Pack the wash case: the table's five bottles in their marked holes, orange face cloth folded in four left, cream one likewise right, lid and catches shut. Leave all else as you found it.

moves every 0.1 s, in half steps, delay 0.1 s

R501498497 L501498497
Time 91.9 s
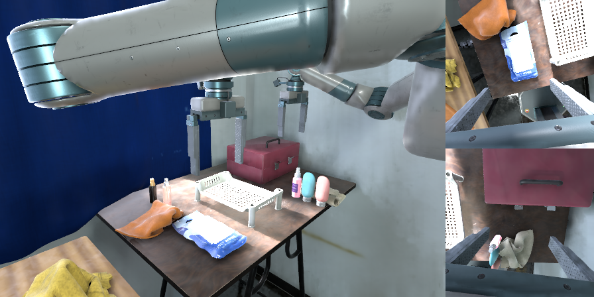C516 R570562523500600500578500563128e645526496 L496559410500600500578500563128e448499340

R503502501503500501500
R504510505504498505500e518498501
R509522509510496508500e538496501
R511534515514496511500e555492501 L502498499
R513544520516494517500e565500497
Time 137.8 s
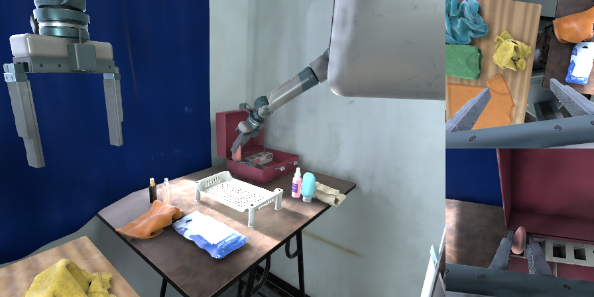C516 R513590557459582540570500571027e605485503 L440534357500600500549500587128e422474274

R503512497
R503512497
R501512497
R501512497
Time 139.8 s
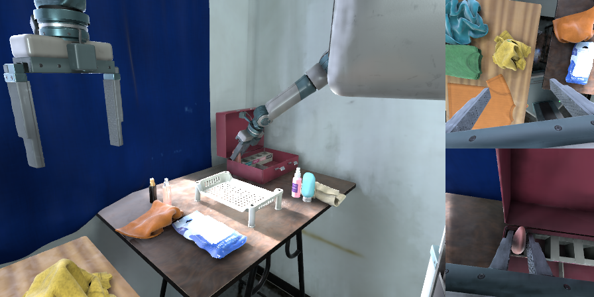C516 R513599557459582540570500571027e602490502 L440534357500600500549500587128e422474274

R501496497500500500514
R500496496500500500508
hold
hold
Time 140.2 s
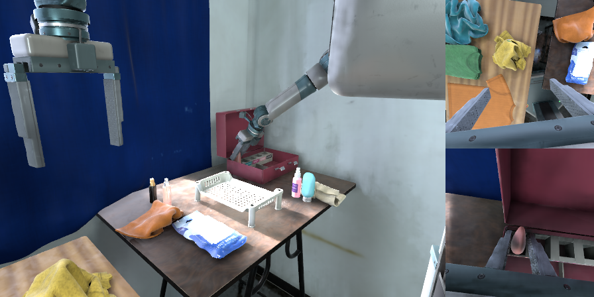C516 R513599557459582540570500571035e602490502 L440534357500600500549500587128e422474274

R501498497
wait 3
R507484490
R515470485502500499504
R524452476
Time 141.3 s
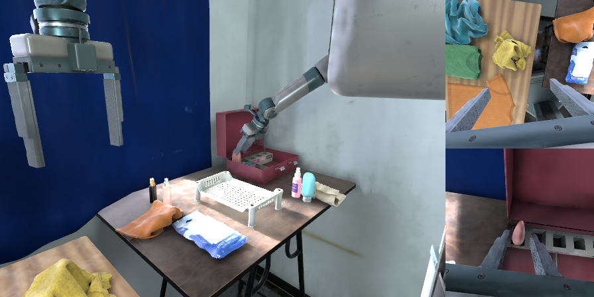C516 R519589551460582541570499571052e610484502 L440534357500600500549500587128e422474274

R555434438500498500504
R562446433
R564458428
R567472424
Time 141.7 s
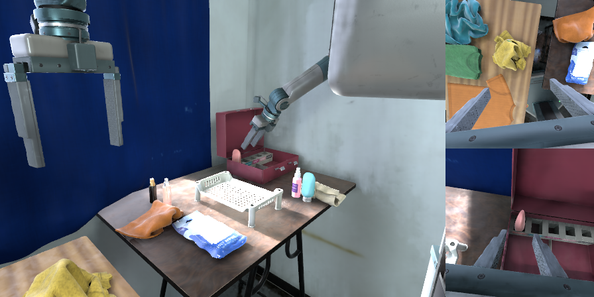C516 R528580541459582541570499571056e621474501 L440534357500600500549500587128e422474274

R567482420
R569492419
R569496419
R569498419
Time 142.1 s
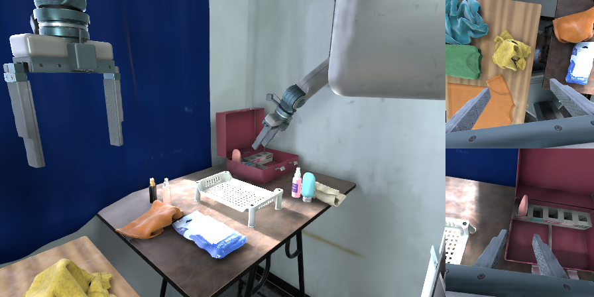C516 R539577529459582541570499572056e630466498 L440534357500600500549500587128e422474274

R568498417498502501500
R568496417
R571494418
R568494417500500500500
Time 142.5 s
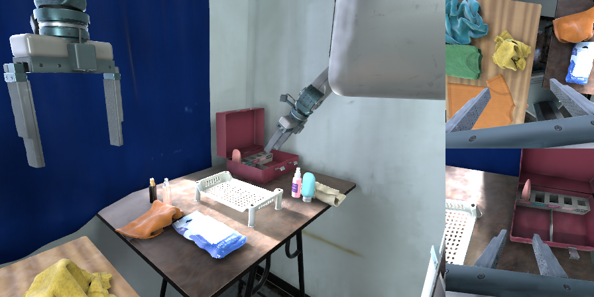C516 R550577516459582541570500571056e634460496 L440534357500600500549500587128e422474274

R569496419
R569496419
R569496419
R569496419
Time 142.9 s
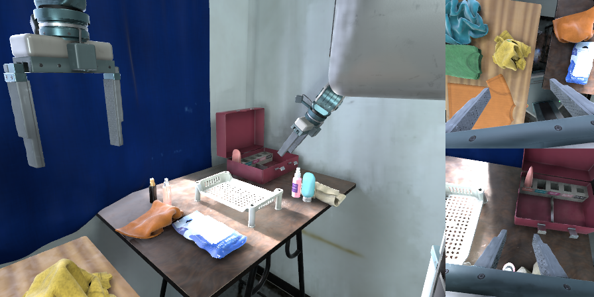C516 R561577503459582541570499571056e638455495 L440534357500600500549500587128e422474274

R567498420
R568498421500502500500e512500492
R568502421
R563514426
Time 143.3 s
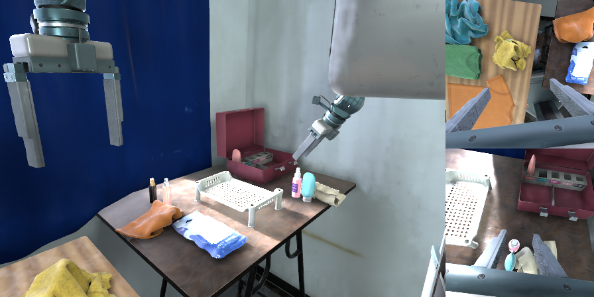C516 R572577491460582541571499571056e639453493 L440534357500600500549500587128e422474274

R556532429
R539550445
R525562463
R513558479
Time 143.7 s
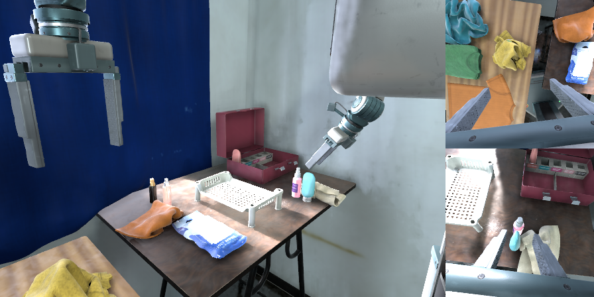C516 R581582480460582541571500570056e639458494 L440534357500600500549500587128e422474274

R507546486
R503528492
hold
hold
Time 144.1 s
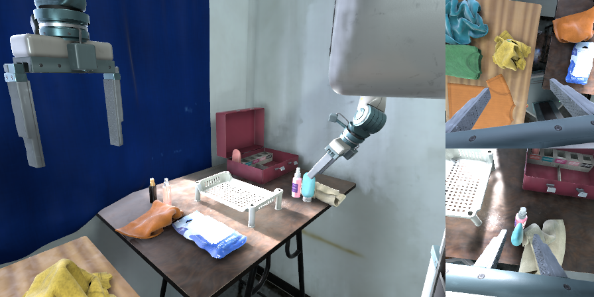C516 R582590479460582541571500570056e636467495 L440534357500600500549500587128e422474274

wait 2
R497506499
R495514502500502500503
R490524507
R484532509500504500495
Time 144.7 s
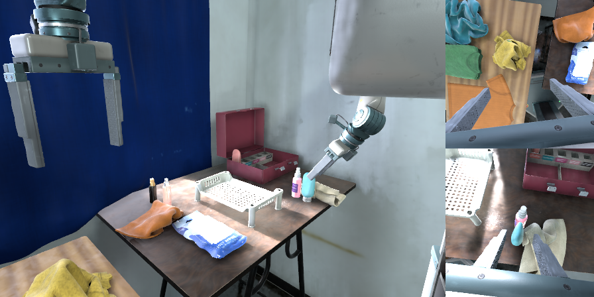C516 R581591479460582541571500570059e635469495 L440534357500600500549500587128e422474274

R483536512499504498500
R483536512499506498500
R487532510
R490524507500504500500
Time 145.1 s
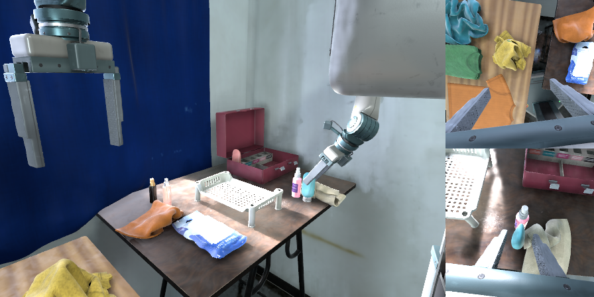C516 R579597481461582542573500569054e633474496 L440534357500600500549500587128e422474274

R495514502
R498506501
hold
hold
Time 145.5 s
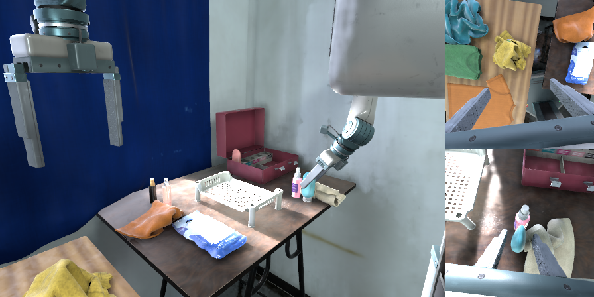C516 R577600482462582542574500567054e631477496 L440534357500600500549500587128e422474274

hold
R501498497500500500495
hold
R501498497500500500495
hold
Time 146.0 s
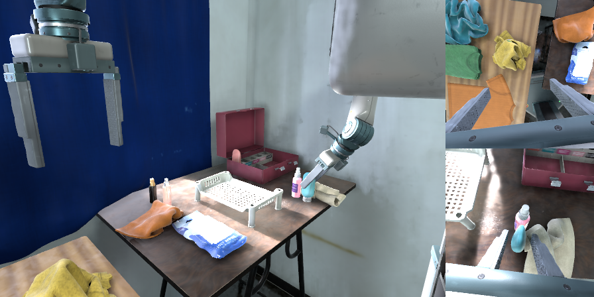C516 R577600482462582542574500567049e631477496 L440534357500600500549500587128e422474274

R499498498500500500495
hold
R499498498500500500495
hold
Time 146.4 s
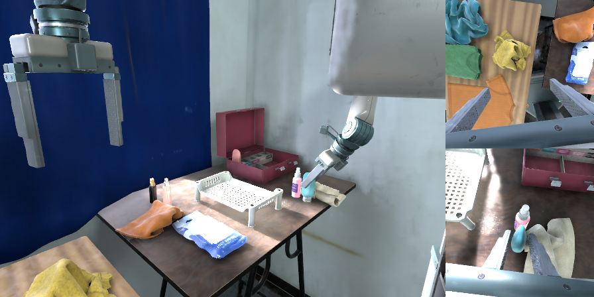C516 R577600482462582542574500567039e631477496 L440534357500600500549500587128e422474274

R501498497500500500495
hold
R501498497500500500495
hold
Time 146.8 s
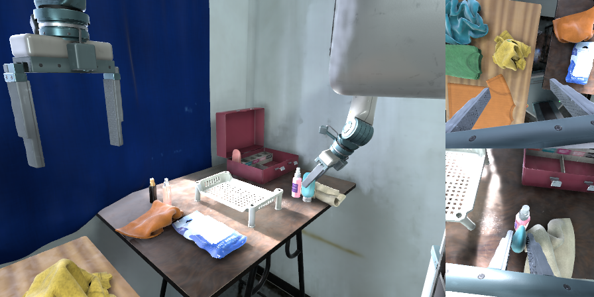C516 R577600482462583542574500567029e631477496 L440534357500600500549500587128e422474274

R502498499500500500495
hold
hold
hold
R501484497
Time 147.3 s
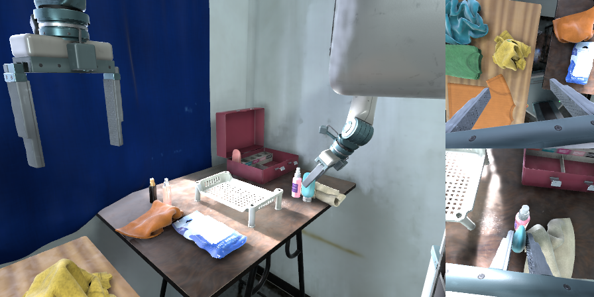C516 R577600482462583542574500567026e631477496 L440534357500600500549500587128e422474274

R503468497
R503446497
R506430499
R514422507
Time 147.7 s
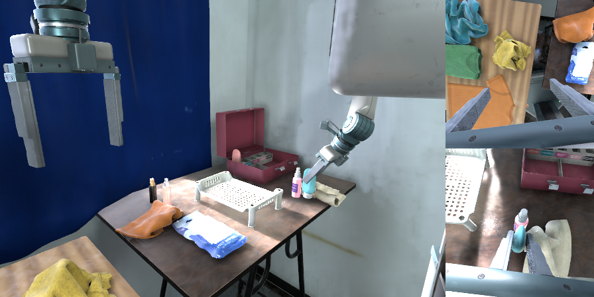C516 R578595482462583542574500567026e633473496 L440534357500600500549500587128e422474274

R524422520
R538440540
R543458557
R531472574
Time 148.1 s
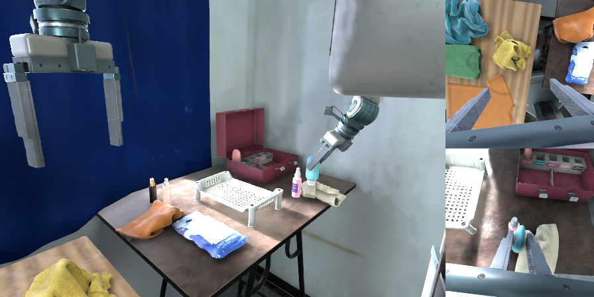C516 R582584486462583542574500567026e638460494 L440534357500600500549500587128e422474274

R508478582503498501500
R483482584
R464484582502496499500
R453482580
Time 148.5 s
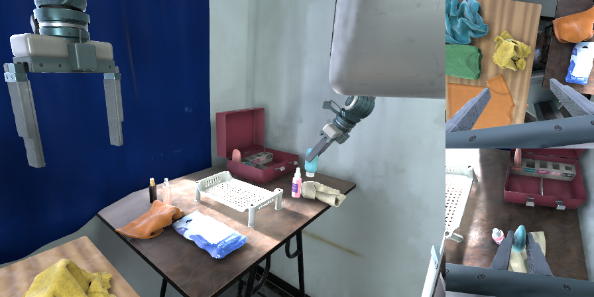C516 R583581499462582542573500568026e641450492 L440534357500600500549500587128e422474274

R447482577
R446482575501498502500
R444484576501498502500
R442486576
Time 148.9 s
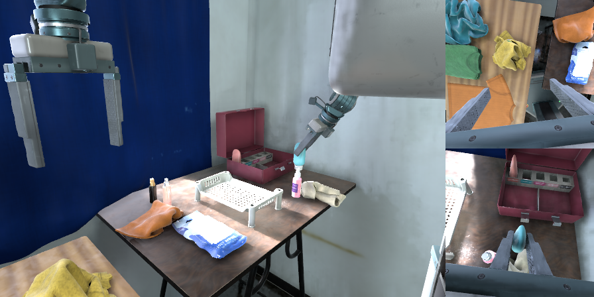C516 R575579511462583541572499569026e641449492 L440534357500600500549500587128e422474274

R441488575500498500500
R439490574500498500500
R438492572
R437494570501498502500
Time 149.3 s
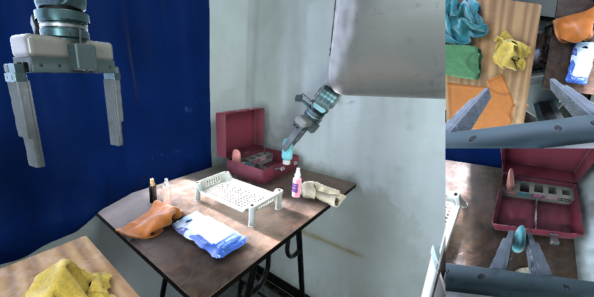C516 R564578525461583541571500570026e639451494 L440534357500600500549500587128e422474274

R436494568
R437496570
R434496569
R434498569502498499500
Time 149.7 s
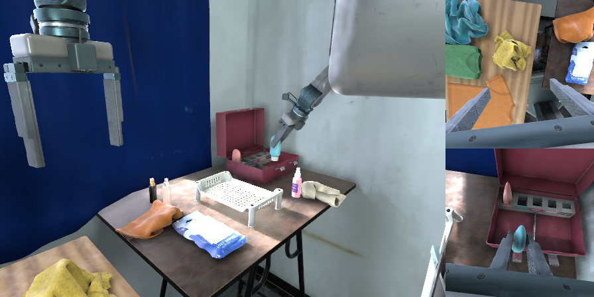C516 R554577537460583540571500571026e635456496 L440534357500600500549500587128e422474274

R432500568
R432500568
R433500565
R432500563
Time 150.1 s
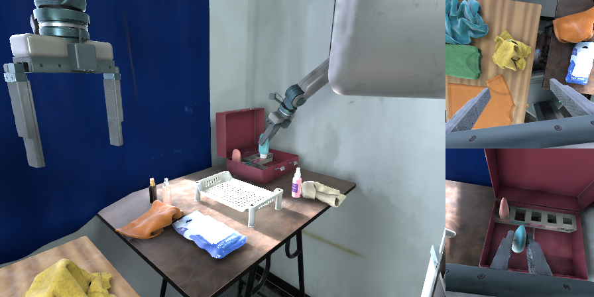C516 R543578548460583540570499571026e630465498 L440534357500600500549500587128e422474274

R432502563
R432502563
R434504563
R443514554
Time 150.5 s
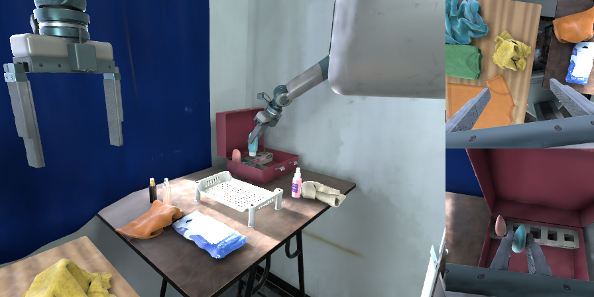C516 R532579559460583540570500571026e623474500 L440534357500600500549500587128e422474274

R455526542e442548508
R472534526e452540506
R483532512
R495520502
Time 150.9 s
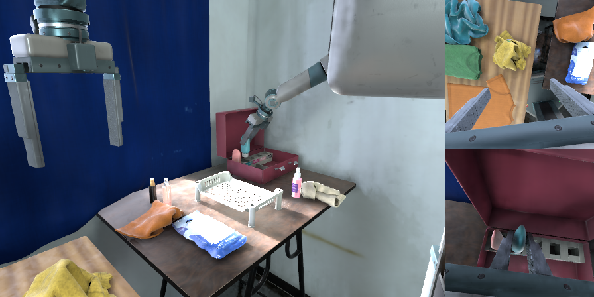C516 R525584566460583540570500571026e614482501 L440534357500600500549500587128e422474274

R499510498
hold
R501498497
hold
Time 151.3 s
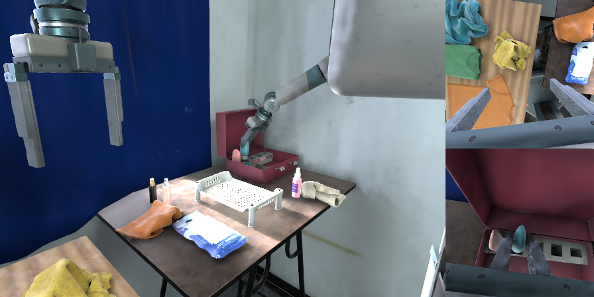C516 R524586566460582540570499571026e612484501 L440534357500600500549500587128e422474274

hold
R501498497
R501502497
R501508497
R500510496
R500512496
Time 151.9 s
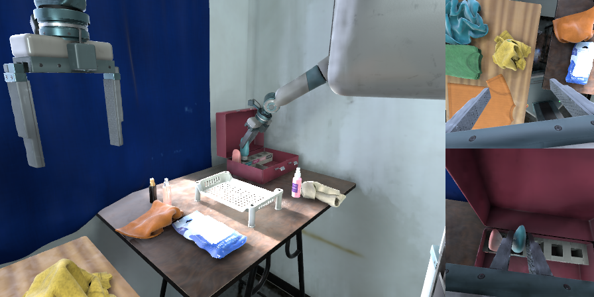C516 R524587567460582540570499571026e612485501 L440534357500600500549500587128e422474274

R498510496
R499510498
R499510498
R501512497
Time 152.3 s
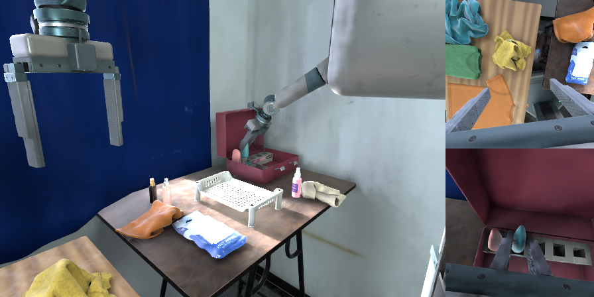C516 R524590567460582540570499571026e611486501 L440534357500600500549500587128e422474274

R501512497
R501512497
R500510496
R500510496
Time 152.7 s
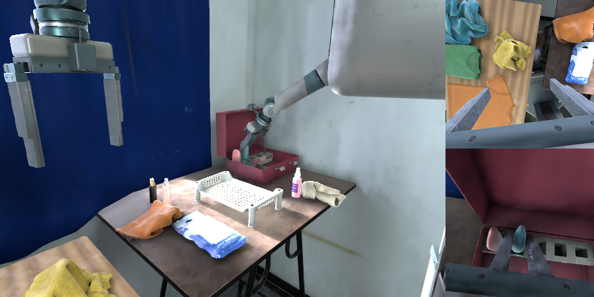C516 R524592567460582540570499571026e610488501 L440534357500600500549500587128e422474274

R500512496
R501512497
R503512497
R504512498
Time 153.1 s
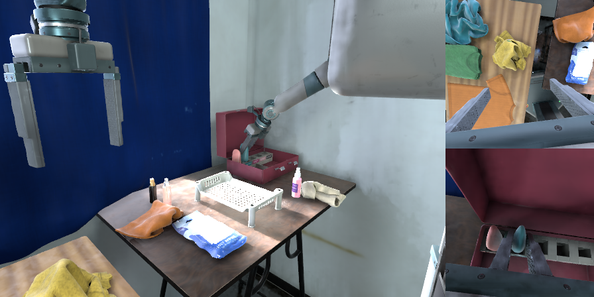C516 R524595567460582540570499571026e609489501 L440534357500600500549500587128e422474274

R501512497
R501512497
R500510496
R500510496
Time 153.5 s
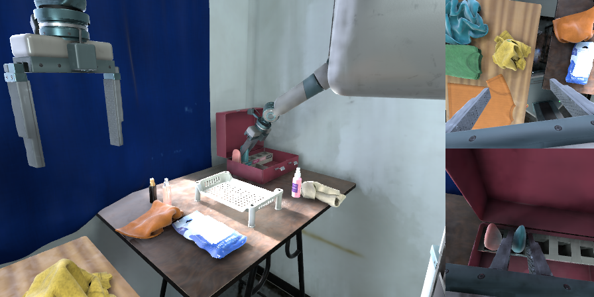C516 R524597567460582540570499571026e608491500 L440534357500600500549500587128e422474274

R500510496
R501510497
R501510497
hold
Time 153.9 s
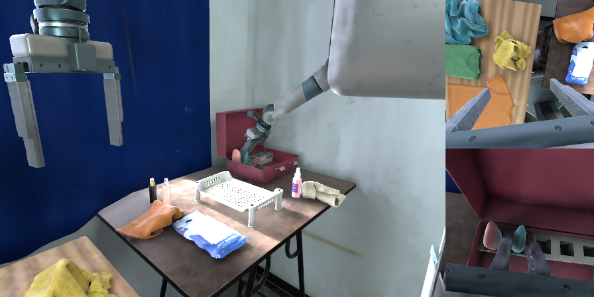C516 R524599566460582540570499571026e607492500 L440534357500600500549500587128e422474274

R501496497
hold
hold
hold
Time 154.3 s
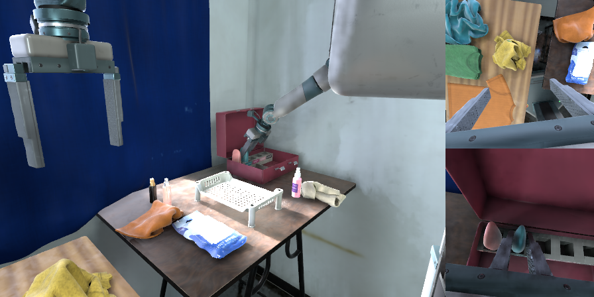C516 R524599566460582540570499571026e607493500 L440534357500600500549500587128e422474274

hold
hold
R501496497500500500514
R501496497500500500510
hold
